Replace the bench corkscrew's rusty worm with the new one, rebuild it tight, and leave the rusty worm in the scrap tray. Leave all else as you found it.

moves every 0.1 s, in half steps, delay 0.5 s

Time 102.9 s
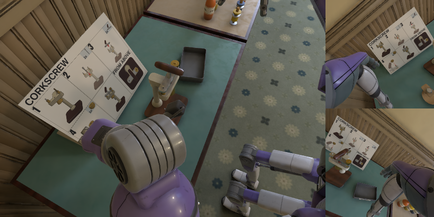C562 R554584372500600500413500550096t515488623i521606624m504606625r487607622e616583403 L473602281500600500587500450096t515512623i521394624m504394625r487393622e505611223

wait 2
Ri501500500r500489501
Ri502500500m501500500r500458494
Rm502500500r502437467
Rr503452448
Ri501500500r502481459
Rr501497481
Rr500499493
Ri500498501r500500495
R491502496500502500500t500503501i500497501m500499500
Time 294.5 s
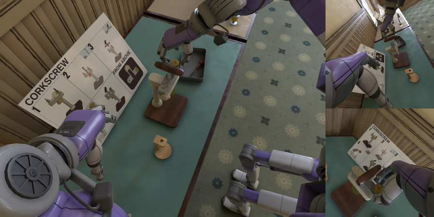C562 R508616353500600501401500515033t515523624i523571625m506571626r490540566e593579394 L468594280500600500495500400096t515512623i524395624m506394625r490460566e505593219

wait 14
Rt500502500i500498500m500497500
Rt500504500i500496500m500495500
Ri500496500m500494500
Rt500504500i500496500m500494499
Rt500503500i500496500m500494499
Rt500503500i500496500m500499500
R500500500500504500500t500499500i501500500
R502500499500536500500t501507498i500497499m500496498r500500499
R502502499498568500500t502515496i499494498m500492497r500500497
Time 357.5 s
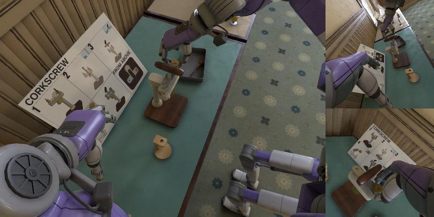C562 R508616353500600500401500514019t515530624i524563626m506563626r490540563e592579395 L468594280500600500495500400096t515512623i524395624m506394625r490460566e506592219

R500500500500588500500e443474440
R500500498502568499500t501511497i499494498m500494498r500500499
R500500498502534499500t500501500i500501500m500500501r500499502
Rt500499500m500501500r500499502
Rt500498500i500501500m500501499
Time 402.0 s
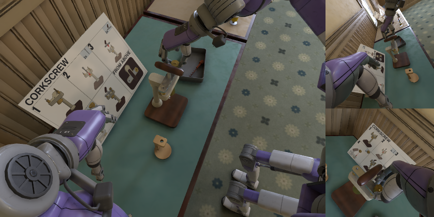C562 R508617352500600500402500520018t516530624i524562625m507564625r490540563e592578394 L468594280500600500495500400096t515512623i524395624m506394625r490460566e506592219

R500500502502524500500
Rt502530487i498485494m500485493r500501498
Rt503534485i498484494m500484493r500501499
Rt503537482i497482492m499482491r500501499
Ri497483493r500501499
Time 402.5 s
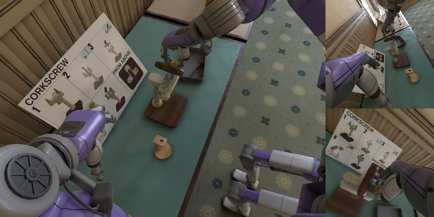C562 R508617352500600500418500557018t516530624i523562625m506564625r490541558e585574389 L468594280500600500495500400096t515512623i524395624m506394625r490460566e506592219

hold
Rt503536483
hold
hold
hold
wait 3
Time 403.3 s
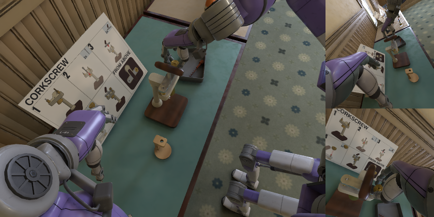C562 R508617352500600501420499560017t516530624i525560625m505563625r490543556e585574388 L468594280500600500495500400096t515512623i524395624m506394625r490460566e506592219

hold
hold
hold
hold
hold
hold
hold
hold
hold
hold
hold
hold
hold
Rt502536483i496483493
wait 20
R501500502498518500500t501536483i495482493m500481491
R501500502498536500500e483484479
R501500504500540498500
R503500503502542499500
R503500503500542500500
R503500503500538500500
R505500503500524498500
hold
hold
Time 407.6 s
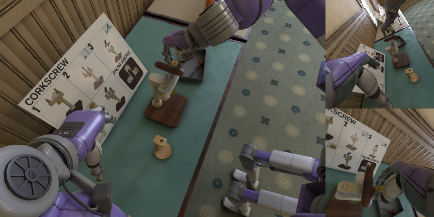C562 R507617352500600500441500581018t514530624i522561625m506564625r490543556e580571382 L468594280500600500495500400096t515512623i524395624m506394625r490460566e506593219

hold
hold
hold
hold
hold
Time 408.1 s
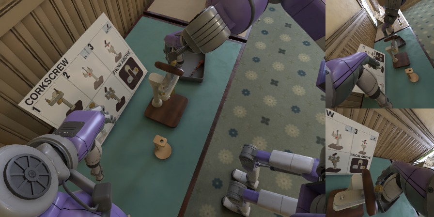C562 R507617352499600500457500590017t514530624i523561625m507564625r490543556e576570379 L468594280500600500495500400096t515512623i524395624m506394625r490460566e506593219

hold
hold
hold
hold
hold
Ri498482493m499482491
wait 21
Rt502523492i498489496m499488495
Rt500504499i500498499m500498499
R503502503t500499500i500501500m500501500
R503502503t499499500i500501500m500501500
Rt499499500i499502500m500502500
Rt499499500i499502500m500503500
Rt500494499i499507500m500507500r500499503
R500500500500500500500t500494499i500507500m500505500r500498506
Rt501496500r500497506
Rt501500500i501501500r500499506
R500500498500486500500r500500504
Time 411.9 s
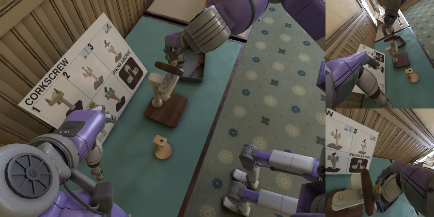C562 R508617353500600500457500590024t515526625i524565625m507566625r490543556e576570379 L468594280500600500495500400096t515512623i524395624m506394625r490460566e506593219

R500500498500452500500t500501500r500500503
R502500500500426500500
R502500500498416500500r500500501
R500500498498412500500
R500500500500412500500
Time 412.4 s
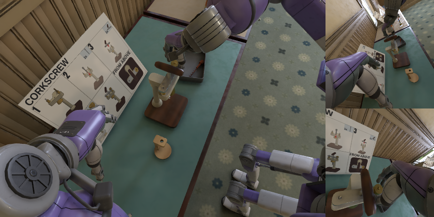C562 R508617353500600500456500590035t515521624i524571625m507572625r490540564e577570380 L468594280500600500495500400096t515512623i524395624m506394625r490460566e506593219

R500502500500426502500
R500500500498460501500
R500500500498488500500
R500500500500498500500
hold
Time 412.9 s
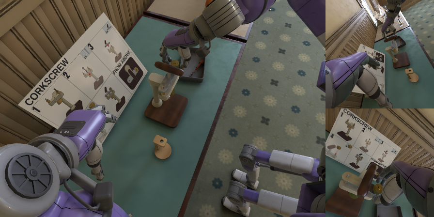C562 R508617352500600501408500540035t515522624i524571625m507572625r490540566e590577392 L468594280500600500495500400096t515512623i524395624m506394625r490460566e506593219

hold
hold
hold
hold
hold
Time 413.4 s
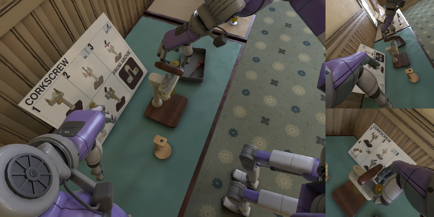C562 R508617352500600500401500514035t515522624i524571625m507572625r490540566e593579395 L468594280500600500495500400096t515512623i524395624m506394625r490460566e506593219

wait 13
Rt500503500i500496500m500496500
Rt500504500i500495500m500495500
Rt500504500i500495500m500495500
Rt500504500i500495500m500495500
Ri500495500m500495500
Rt500503501i500499500m500499500
Rt500499500i499498499m500498499
Rt501514496i498491497m499491496r500500499
Rt503528489i497484494m499484493r500500497
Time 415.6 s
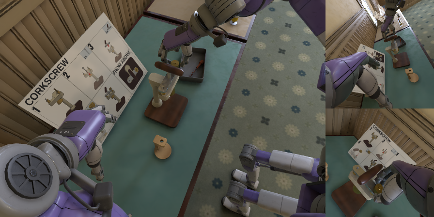C562 R508617353500600500401500514025t515526624i524566626m507567625r490540566e593579395 L468594280500600500495500400096t515512623i524395624m506394625r490460566e506593219

Rt504536483i497479492m499480491
R502500500500504500500t504535484r500500497
R500498500500520500500t503534484r500500497e494484492
R500498500500536500500t503531487i497482494m499482492
R500498502500544500500t503534484i496481493m498480491r500500497
R500498502500546500500t503527489i496485495m498484493
R500498500500544500500t503524491i496487495m499487494r500501497
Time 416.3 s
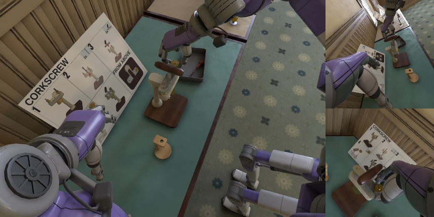C562 R508617352500600500401500515018t516530624i524562625m507564625r490540563e592579395 L468594280500600500495500400096t515512623i524395624m506394625r490460566e506593219

R500498500500540500500i497486495
R500498500500524500500r500501498
Rt503526490i497485494r500501499
hold
Rt504527489i497484494m501486494r500501499
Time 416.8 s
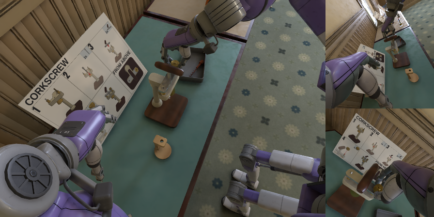C562 R508617352500600500412500548017t515530624i524562625m505563625r490540559e587574390 L468594280500600500495500400096t515512623i524395624m506394625r490460566e506592219

Rt504530488i497483494
Rt504531487m500485493
Ri497482493m499484493r500501500
hold
Rt504532486m500484492
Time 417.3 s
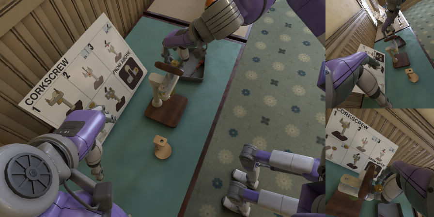C562 R508617352500600500420500560018t515530624i524562625m506563625r490542556e585574388 L468594280500600500495500400096t515512623i524395624m506394625r490460566e506592219

hold
Rt505533485i497481492m500483492
Rt505534485
hold
Rt504535484i496480492
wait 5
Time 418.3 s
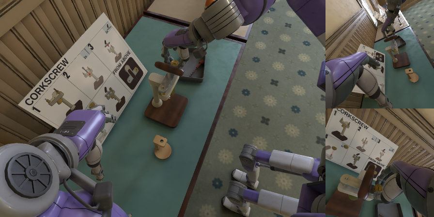C562 R508617353500600500420500560018t515530624i524562625m507563625r490543556e585574388 L468594280500600500495500400096t515512623i524395624m506394625r490460566e506592219

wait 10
Rt506535484
hold
hold
hold
hold
hold
R502498499500514500500
R502498499500528500500
R500498498500530498500
R500498498500526498500
R500496498500516500500
hold
hold
hold
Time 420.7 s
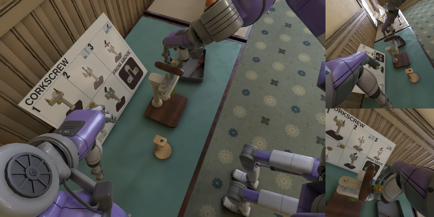C562 R508617353500600500428500569017t515530624i524562625m507563625r490543556e582572386 L468594280500600500495500400096t515512623i524395624m506394625r490460566e506592219

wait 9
Ri496479491m498482491
hold
hold
hold
hold
